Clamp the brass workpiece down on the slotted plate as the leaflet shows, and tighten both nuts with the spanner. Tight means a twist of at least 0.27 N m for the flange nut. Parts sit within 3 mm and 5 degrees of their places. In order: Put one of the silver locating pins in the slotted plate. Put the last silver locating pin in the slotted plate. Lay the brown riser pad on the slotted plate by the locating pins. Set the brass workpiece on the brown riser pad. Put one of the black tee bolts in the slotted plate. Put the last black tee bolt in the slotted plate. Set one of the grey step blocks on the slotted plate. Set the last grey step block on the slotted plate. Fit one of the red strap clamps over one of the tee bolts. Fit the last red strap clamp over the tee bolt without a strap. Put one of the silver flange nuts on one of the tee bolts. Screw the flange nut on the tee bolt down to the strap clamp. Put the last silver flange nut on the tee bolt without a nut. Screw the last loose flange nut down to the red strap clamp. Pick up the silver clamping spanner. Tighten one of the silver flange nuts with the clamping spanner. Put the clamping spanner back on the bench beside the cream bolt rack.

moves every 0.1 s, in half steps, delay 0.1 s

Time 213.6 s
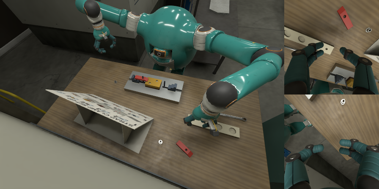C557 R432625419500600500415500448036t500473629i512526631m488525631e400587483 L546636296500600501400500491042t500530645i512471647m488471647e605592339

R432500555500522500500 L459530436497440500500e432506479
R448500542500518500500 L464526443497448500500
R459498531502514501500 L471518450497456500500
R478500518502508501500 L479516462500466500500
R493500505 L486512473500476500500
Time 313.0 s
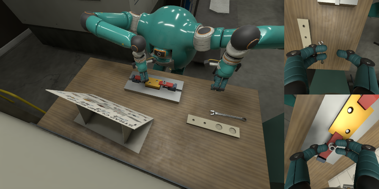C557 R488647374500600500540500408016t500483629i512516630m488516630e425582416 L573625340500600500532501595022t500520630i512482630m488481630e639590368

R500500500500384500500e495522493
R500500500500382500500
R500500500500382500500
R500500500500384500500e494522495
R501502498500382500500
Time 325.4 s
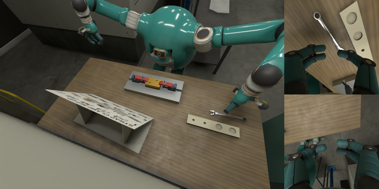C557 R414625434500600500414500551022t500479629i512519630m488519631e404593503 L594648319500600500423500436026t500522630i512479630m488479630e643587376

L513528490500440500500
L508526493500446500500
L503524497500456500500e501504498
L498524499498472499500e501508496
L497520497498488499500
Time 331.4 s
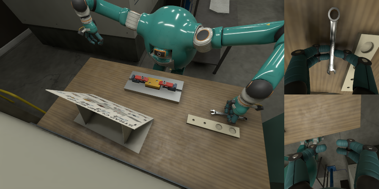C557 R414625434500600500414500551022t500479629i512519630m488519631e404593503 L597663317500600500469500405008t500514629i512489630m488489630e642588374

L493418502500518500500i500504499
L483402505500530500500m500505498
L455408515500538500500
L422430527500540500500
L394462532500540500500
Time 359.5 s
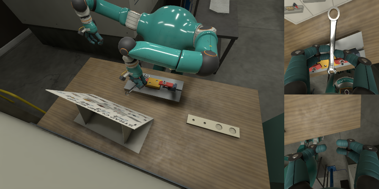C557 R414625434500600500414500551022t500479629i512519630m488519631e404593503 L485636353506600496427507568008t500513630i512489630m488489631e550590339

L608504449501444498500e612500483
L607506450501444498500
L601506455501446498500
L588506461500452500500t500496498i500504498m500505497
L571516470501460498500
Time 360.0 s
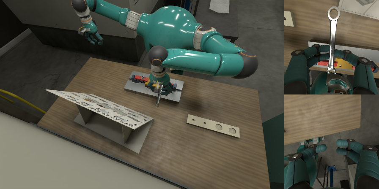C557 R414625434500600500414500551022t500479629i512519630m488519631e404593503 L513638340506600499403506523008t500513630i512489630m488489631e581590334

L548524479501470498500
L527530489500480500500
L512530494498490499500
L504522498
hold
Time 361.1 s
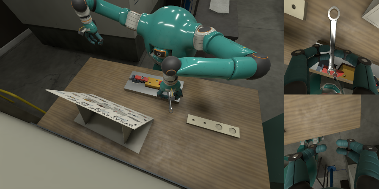C557 R414625434500600500414500551022t500479629i512519630m488519631e404593503 L523645337506600501400506502008t500514630i512489630m488489631e593594335

L494500511
L495500509
L495498509
L497498507
L502500507502494501500e505490504
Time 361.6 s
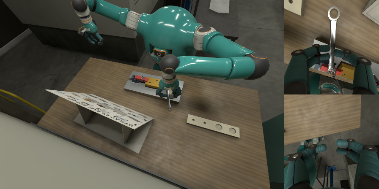C557 R414625434500600500414500551022t500479629i512519630m488519631e404593503 L521645339506600501400506501008t500514630i512489630m488489631e592594335

L508502506502490501500e512492504
L506500502499492502500
hold
hold
hold
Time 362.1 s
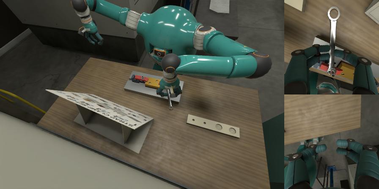C557 R414625434500600500414500551022t500479629i512519630m488519631e404593503 L522646341505600502400505496008t500514630i512489630m488489631e593593335

L503498503500496500500
L507498503500492500500
L509500505500488500500
L509500505500486500500
L509500505500486500500
L509500505500486500500t500495497i500503499
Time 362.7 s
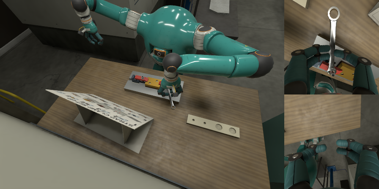C557 R414625434500600500414500551022t500479629i512519630m488519631e404593503 L524646341505600502401505488008t500514630i512489630m488489631e595592336

L509500505500486500500
L509500505501486498500
L509500505501486498500
L508500506501486498500
L508500506501486498500
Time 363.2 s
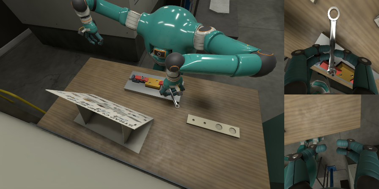C557 R414625434500600500414500551022t500479629i512519630m488519631e404593503 L526646342506600503403506475008t500514630i512489630m488489631e598592337

L508500506501488498500
L506498505500488500500
L505498507499488502500
L506498505497490503500
L506498505497490503500
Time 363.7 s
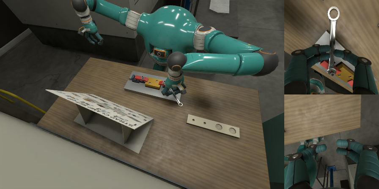C557 R414625434500600500414500551022t500479629i512519630m488519631e404593503 L528646344505600504407506463008t500514630i512489630m488489631e600592337

hold
L499500502
hold
L497500500501502498500
L498500499
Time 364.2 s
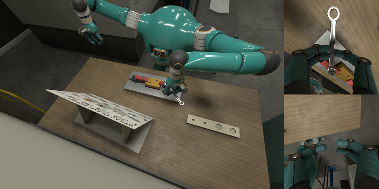C557 R414625434500600500414500551022t500479629i512519630m488519631e404593503 L529646345504600503409505459008t500514630i512489630m488489631e601592338

hold
hold
hold
L494500501
L489500504503502500500
hold
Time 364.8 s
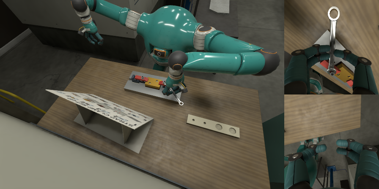C557 R414625434500600500414500551022t500479629i512519630m488519631e404593503 L528646345505600503408506460008t500514630i512489630m488489631e600592337

L496498502500500500500
hold
hold
L494500498501508498500
L488502496502514494500
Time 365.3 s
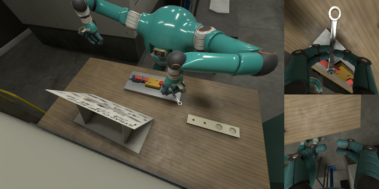C557 R414625434500600500414500551022t500479629i512519630m488519631e404593503 L527645345505600504408506461008t500513630i512489630m488489631e599592337

L487502494503516493500
L484500495502518494500
L484500495501520496500
L484500497500520497500
L484500497500520500500
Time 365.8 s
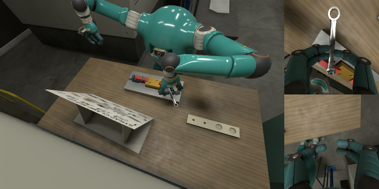C557 R414625434500600500414500551022t500479629i512519630m488519631e404593503 L524646344511599505404512476008t500513630i512488631m488488631e592593335

L483500499500520500500
L483500499500520500500
L484500500500518500500
L489500501500512500500
hold
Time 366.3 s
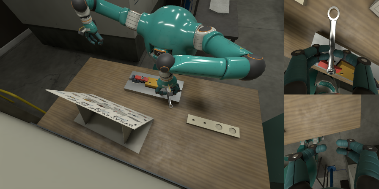C557 R414625434500600500414500551022t500479629i512519630m488519631e404593503 L521646343512599503401512494008t500513630i512488631m488488631e588593334

hold
hold
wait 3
L499500502499496504500
L504500501499494507500
L506500502499492507500
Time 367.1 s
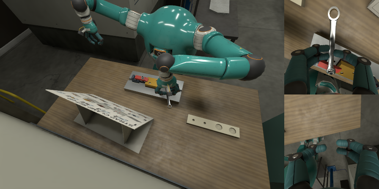C557 R414625434500600500414500551022t500479629i512519630m488519631e404593503 L521646343510599503401510494008t500513630i512488631m488488631e588594334

L506500502499492507500
L506500502
L502500501500498503500
L500500500
hold
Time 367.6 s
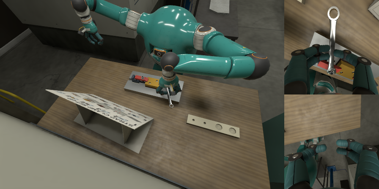C557 R414625434500600500414500551022t500479629i512519630m488519631e404593503 L522646344506600503401506490008t500513630i512489631m488488631e592594335

hold
L503500497
L503500493
L503500490
L503500490
L503498490
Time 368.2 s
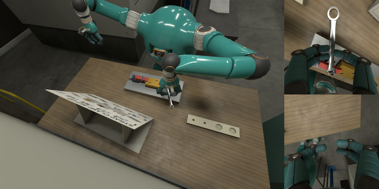C557 R414625434500600500414500551022t500479629i512519630m488519631e404593503 L522646342506600503401506490008t500513630i512489631m488489631e593594335

L503498490
hold
L500500497
hold
L500500500
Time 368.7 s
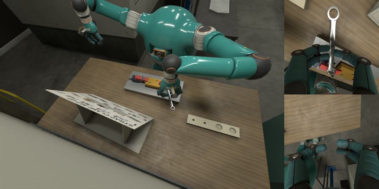C557 R414625434500600500414500551022t500479629i512519630m488519631e404593503 L523646340506600503401506490008t500513630i512488631m488489631e594594335

L501500498
L506500489
L508496481
L506478487500498500500
L511460493500494500500
L544458487497482500500
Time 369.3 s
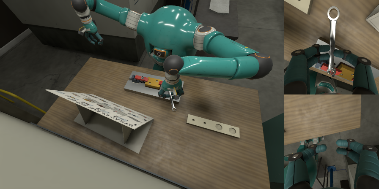C557 R414625434500600500414500551022t500479629i512519630m488519631e404593503 L524643338506600503401506489008t500513630i512488631m488489631e595594335

L583468477499468502500e582486533
L609486467499462502500e604492546
L617498461499460502500e604500553
L616500458499458502500e599504559
L612498460500458500500e585502561
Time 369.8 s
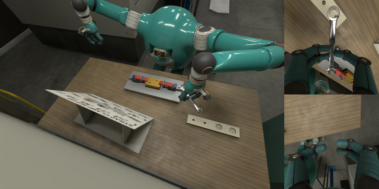C557 R414625434500600500414500551022t500479629i512519630m488519631e404593503 L549638330503600503409504459008t500513630i512489631m488489631e616591345

L611498464498458499500
L610500466497460500500
L613500463497460500500
L615506460497458500500
L604528464497458500500
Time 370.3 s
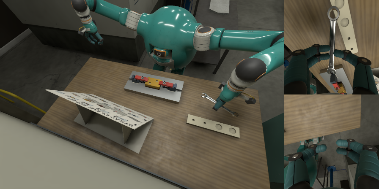C557 R414625434500600500414500551022t500479629i512519630m488519631e404593503 L579638319501600502431502427008t500513630i512489631m488489631e636592362

L585552471498460499500
L554570484498464499500
L525578495497468500500
L507570501497476500500
L503556503498482499500
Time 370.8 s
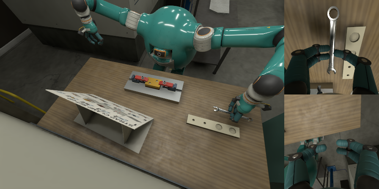C557 R414625434500600500414500551022t500479629i512519630m488519631e404593503 L595654314500600501460501409008t500513630i512489631m488489631e642592372

L500542503498488499500
L502530501
L502516501
hold
hold
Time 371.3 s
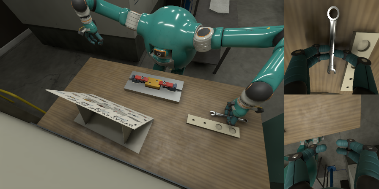C557 R414625434500600500414500551022t500479629i512519630m488519631e404593503 L596663315500600500466500406008t500513630i512489631m488489631e642592371

hold
L500500500
L502504501
L500506503
L500506503
L503506503i500505498
L504506501500498500500
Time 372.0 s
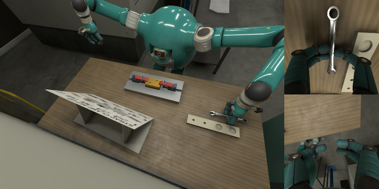C557 R414625434500600500414500551022t500479629i512519630m488519631e404593503 L596664315500600500466500406008t500513630i512489631m488489631e643592372

L502504501
hold
hold
Lt500497498i500503499m500504498
Lt500499499i500501499m500501499
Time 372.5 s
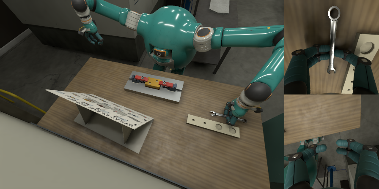C557 R414625434500600500414500551022t500479629i512519630m488519631e404593503 L596665315501600500467500406007t500513630i512489631m488489631e643592372

Lt500501500i500499500m500499500
Lt500502500i500497500m500497500
Lt500504500i500496500m500496500
Lt500506500i500493500m500493500
Lt500507500i500492500m500492500
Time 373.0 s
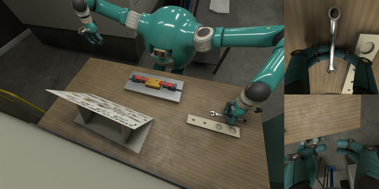C557 R414625434500600500414500551022t500479629i512519630m488519631e404593503 L596665315501600500467500406012t500516630i512487631m488487630e643592372

hold
hold
L501500498
hold
hold
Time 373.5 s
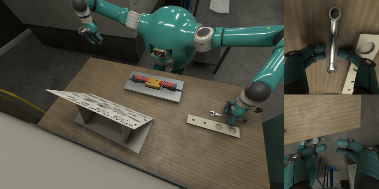C557 R414625434500600500414500551022t500479629i512519630m488519631e404593503 L596665316500600500467500406025t500521629i512479631m488479631e643592372

hold
Lt500502500
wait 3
Rt500496500i500505500m500505499 L500480500t500503501
Rt500488500i500513500m500513499 L500456500502500501500t500503502e505502507
Rt500485506i500521511m500521510 L500428500502506501500t500501501e505502507
Rt500481514i500520515m500520515 L499408502500512500500t500503500i500496500m500496500e503502503
Rt500474514i500527513m500527513 L495396506500520500500t500510501i500487502m500487502
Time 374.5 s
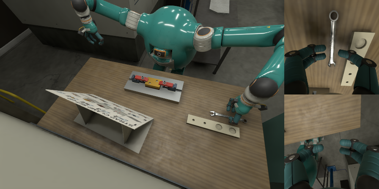C557 R414625434500600500414500551044t500470631i512530633m488530633e404593503 L596656315500600500465500406028t500524630i512479631m488479631e644592373

Rt500473509i500523506m500523506 L491392511500526500500t500513507i500480513m500480513
Rt500472504i500528502m500528502 L477396525501528498500t500524515i500475515m500475515
Rt500480501 L460408543501528498500t500528513i500475511m500475511
Rt500488500 L441440563501528498500t500527507i500474504m500474504
Rt500495499 L431474573500528500500t500525502i500475501m500475501
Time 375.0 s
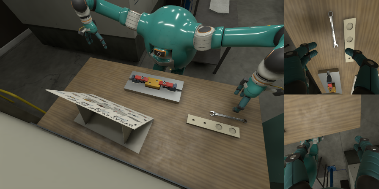C557 R414625434500600500414500551124t500429646i512571647m488571647e404593503 L591628321500600500445500417082t500549644i512451645m488451645e642591372

L435494568502524501500t500517500i500483500m500483500
L445500556502520501500
L455502543502516501500
L465502534502510501500
L481502520502506501500
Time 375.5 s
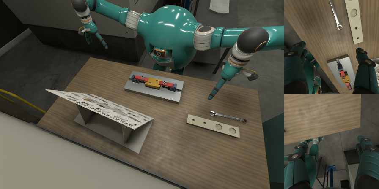C557 R414625434500600500414500551126t500425645i512574647m488574646e404593503 L576625337500600499429500430126t500575646i512426646m488426646e640590368

hold
L500500500
hold
hold
hold
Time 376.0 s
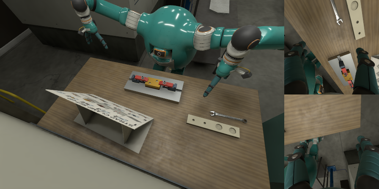C557 R414625434500600500414500551126t500424645i512574647m488574646e404593503 L574625340500600500427500432126t500575646i512426647m488426646e639590367

hold
hold
hold
hold
hold
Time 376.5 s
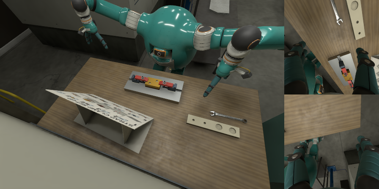C557 R414625434500600500414500551126t500424645i512574647m488574646e404593503 L574625340500600500427500432126t500575646i512426647m488426646e639590367

hold
hold
hold
hold
hold
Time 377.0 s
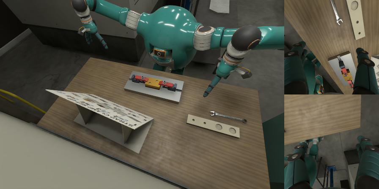C557 R414625434500600500414500551126t500424645i512574647m488574646e404593503 L574625340500600500427500432126t500575646i512426647m488426646e639590367

done
